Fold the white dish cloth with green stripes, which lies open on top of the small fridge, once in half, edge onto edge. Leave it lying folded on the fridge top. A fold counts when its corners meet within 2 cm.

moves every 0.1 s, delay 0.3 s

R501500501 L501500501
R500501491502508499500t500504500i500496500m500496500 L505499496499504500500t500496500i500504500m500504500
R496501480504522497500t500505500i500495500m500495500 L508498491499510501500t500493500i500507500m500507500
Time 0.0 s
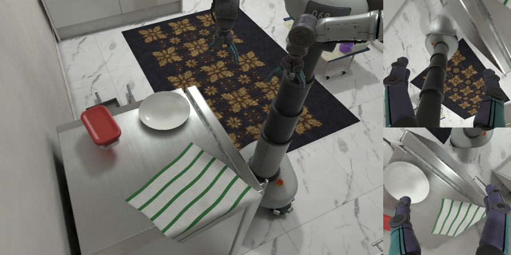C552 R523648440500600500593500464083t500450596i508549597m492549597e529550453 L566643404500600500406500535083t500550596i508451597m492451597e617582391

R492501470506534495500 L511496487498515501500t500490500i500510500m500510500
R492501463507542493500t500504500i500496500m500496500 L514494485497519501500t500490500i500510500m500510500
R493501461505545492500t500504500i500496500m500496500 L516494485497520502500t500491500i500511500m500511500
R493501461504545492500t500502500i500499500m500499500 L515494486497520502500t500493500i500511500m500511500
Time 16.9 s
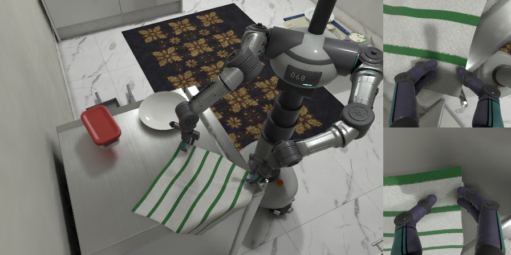C552 R496711397500600500544500590023t500482596i508517597m492516597e538638420 L548712368453588507534511594022t500517595i508484596m492484596e618663388

Rt500505500i500495500m500495500 L501503501496499499500t500496500i500504500m500504500
Rt500505500i500496500m500495500 L501503501496500499500t500496500i500504500m500504500
Rt500505500i500496500 Lt500496500i500504500m500504500
Rt500505500i500496500m500495500 Lt500497501i500504500m500504500
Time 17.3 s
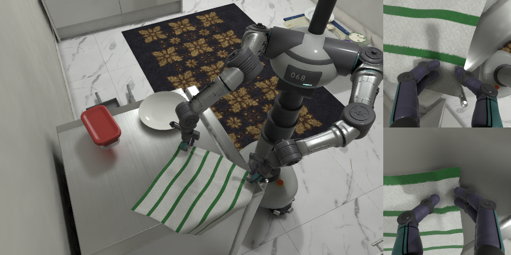C552 R496711397500600500544500590015t500486596i508513596m492512597e538638420 L548712368453588504533513593016t500514596i508487596m492487596e619663388

Rt500505500i500496500m500495500 L501502501t500497501i500504500m500504500
Rt500505500i500496500m500495500 Lt500497500i500504500m500504500
Rt500505500i500496500m500495500 Lt500496500i500504500m500505500
Rt500505500i500496500m500495500 Lt500496500i500505500
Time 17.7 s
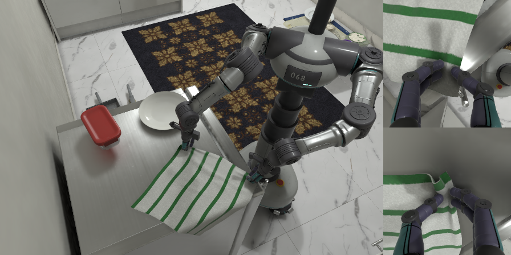C552 R496711397500600500544500590006t500491596i508508596m492508597e538638420 L548712368454589502534515593008t500510596i508491597m492490597e619662388

Rt500505500i500496500m500496500 L501502502t500496500i500505500m500505500
Rt500501500i500496500m500495500 Lt500496500i500505500m500506500
R501503502i500495500m500494500 Lt500496500i500505500
Rt500500499i500494499m500493499 Lt500495500i500505500m500507499
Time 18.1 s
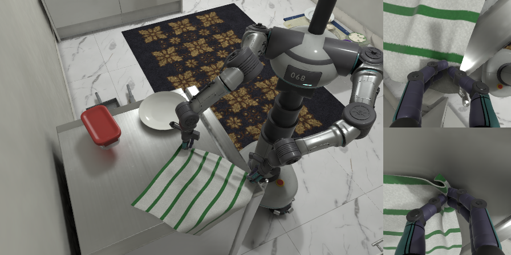C552 R496711397500600500544500590000t500495596i508504597m492504597e538638420 L548712368454589502534516593001t500505596i508496597m492491597e619662388

Rt500504498i500497498m500497498 Lt500495500m500508499
Rt500511495i500494496m500494496
Rt500516493i500491495m500490495 Lm500508499
Rt500517491i500489494m500488494 Lt500496499m500509499
Lm500509498
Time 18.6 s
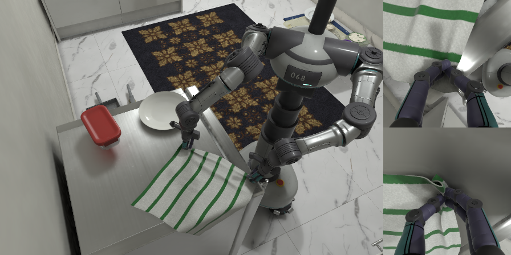C552 R496711397500600500544500590000t500494596i508502597m492502597e538638420 L548711367454589501534516593000t500502597i508498599m492492598e619662388

Lt500496498i500505498
R500503502 L500504504t500491495i500509496m500510496
R497502502500498500500 L498503508501497498500t500486492i500513493m500514493
R493502503500495500500 L496502513501494496500t500483489i500515491m500516491
R489502504500493500500 L494501516501492494500t500484490m500515493
R487502504500493500500 L493501519501491493500
R486502504500492500500 L492500520502490493500t500492495i500507496
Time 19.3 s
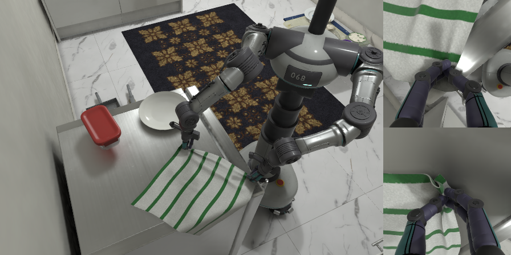C552 R496711397500600500544500590000t500495596i508502597m492501597e538638420 L548711368454589501533516593000t500501597i508499599m492494599e619661388

R485502504500491500500 L492500520502490493500t500493495m500506497
R486502503500491500500 L493500519502490494500
R487502503500492500500 L493501518502491494500
R489502504500493500500 L494501515502492495500t500494496
